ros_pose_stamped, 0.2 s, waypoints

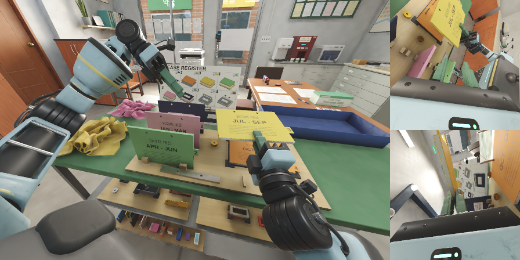R 572 52 147, 87 48 12, 9 9 -99, 8. L 525 287 253, -3 -80 -60, -67 -43 60, 36. Base. Head 32 35. Camera 227 46 378, 70 43 -57, 53 -85 0
right_pose: {position: {x: 0.5718, y: 0.0521, z: 0.1473}, orientation: {x: -0.565, y: 0.349, z: -0.369, w: 0.650}}
right_gripper: {position: 0.0077}
left_pose: {position: {x: 0.5249, y: 0.2870, z: 0.2526}, orientation: {x: 0.832, y: -0.327, z: 0.150, w: 0.422}}
left_gripper: {position: 0.0357}
base: {forward: 0.0000, left: 0.0000, turn_left: 0.000}
head: {pan: 0.555, tilt: 0.611}

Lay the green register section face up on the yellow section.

right_pose: {position: {x: 0.5943, y: 0.0273, z: 0.1290}, orientation: {x: -0.594, y: 0.397, z: -0.376, w: 0.590}}
right_gripper: {position: 0.0003}
left_pose: {position: {x: 0.4985, y: 0.2937, z: 0.2356}, orientation: {x: 0.828, y: -0.396, z: 0.183, w: 0.354}}
